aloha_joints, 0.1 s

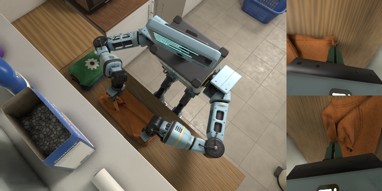R joints 97 45 -67 124 64 -99 -21, 485 -188 986, 38 0 -93, -93 -3 -38, 5. L joints 109 35 -88 111 63 -85 -18, 529 131 941, 38 0 -92, 92 -8 38, 3. Torso joints 428. Base. Camera 697 253 2134, -29 -26 -92, -70 72 2
[1.896, 0.619, -1.541, 1.938, 1.107, -1.479, -0.321, 0.03, 1.700, 0.785, -1.171, 2.160, 1.119, -1.732, -0.363, 0.04, 0.428, 0.000, 0.000, 0.000]

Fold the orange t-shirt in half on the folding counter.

[1.881, 0.636, -1.556, 1.992, 1.041, -1.470, -0.275, 0.00, 1.646, 0.817, -1.201, 2.267, 1.027, -1.714, -0.295, 0.02, 0.428, 0.000, 0.000, 0.000]
